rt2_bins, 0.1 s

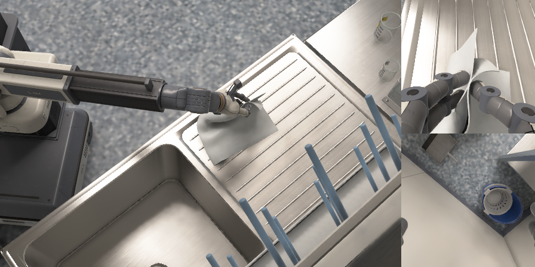R 629 23 1023, 0 0 -100, 0 100 0, 126, tips 0 -75 146, 12 74 147, -12 74 147. L 55 956 997, -39 56 -74, 75 65 10, 0, tips 0 10 147, 12 -6 147, -12 -8 147. Camera 808 888 2418, -41 -4 -91, -9 100 0

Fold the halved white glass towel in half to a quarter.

0 128 128 128 128 128 128 0 128 128 128 128 128 128 128 128 128 129 129 127 139 120 132 255 128 128 128 128 128 128 128 128 128
